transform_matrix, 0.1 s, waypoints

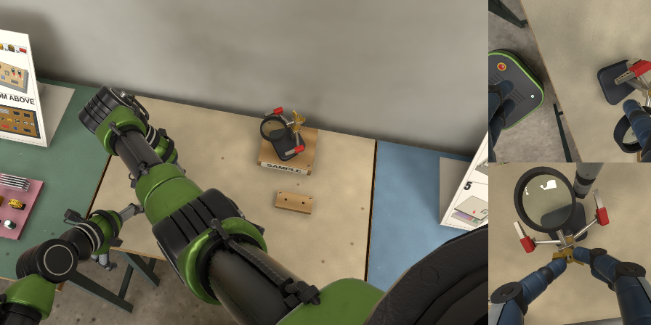R 525 -14 136, 0 0 -100, 39 92 0, 16, tips 0 -12 146, 12 12 147, -12 31 146. L 409 77 94, 20 -17 -96, 75 -61 26, 120, tips 0 69 145, 12 -68 146, -12 -68 147. Base. Camera 126 -136 995, 43 -6 -90, -10 -99 2
right matrix: -0.921 0.390 0.002 0.525 0.390 0.921 -0.001 -0.014 -0.002 0.000 -1.000 0.136; gripper: 0.016; thumb: 0.000 -0.012 0.146; index: 0.012 0.012 0.147; middle: -0.012 0.031 0.146
left matrix: 0.632 0.748 0.202 0.409 0.775 -0.609 -0.168 0.077 -0.003 0.263 -0.965 0.094; gripper: 0.120; thumb: 0.000 0.069 0.145; index: 0.012 -0.068 0.146; middle: -0.012 -0.068 0.147
base: 0.000 0.000 0.000

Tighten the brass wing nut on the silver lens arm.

right matrix: -0.490 0.871 -0.009 0.521 0.871 0.491 0.000 -0.018 0.005 -0.008 -1.000 0.136; gripper: 0.017; thumb: 0.000 -0.013 0.145; index: 0.012 0.011 0.146
left matrix: 0.626 0.753 0.203 0.409 0.780 -0.603 -0.167 0.077 -0.003 0.263 -0.965 0.095; thumb: 0.000 0.070 0.146; index: 0.012 -0.068 0.147
